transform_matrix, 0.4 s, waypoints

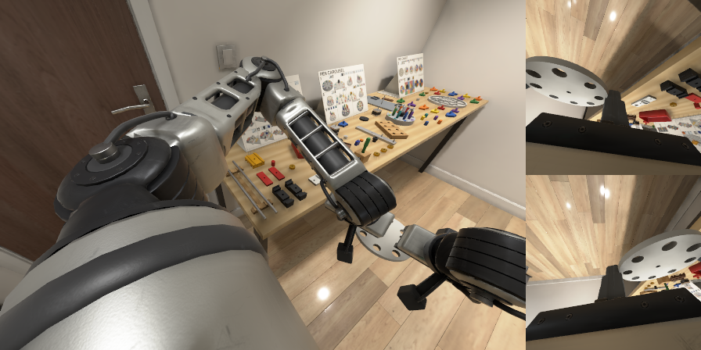R 447 35 904, 54 14 -83, -26 96 0, 0. L 407 169 904, 53 16 -83, -28 96 1, 0. Base. Head 58 42. Camera 84 71 1272, 39 63 -67, 85 -53 0
right matrix: -0.799 -0.263 0.541 0.447 -0.220 0.965 0.145 0.035 -0.560 -0.003 -0.829 0.904; gripper: 0.000
left matrix: -0.797 -0.280 0.535 0.407 -0.229 0.960 0.162 0.169 -0.559 0.007 -0.829 0.904; gripper: 0.000
base: 0.000 0.000 0.000
head: 1.014 0.732

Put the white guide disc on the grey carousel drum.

right matrix: -0.798 -0.270 0.539 0.446 -0.222 0.963 0.153 0.037 -0.561 0.003 -0.828 0.905
left matrix: -0.797 -0.276 0.538 0.408 -0.228 0.961 0.155 0.167 -0.560 0.001 -0.829 0.905
base: 0.004 0.000 -0.002
head: 1.013 0.732
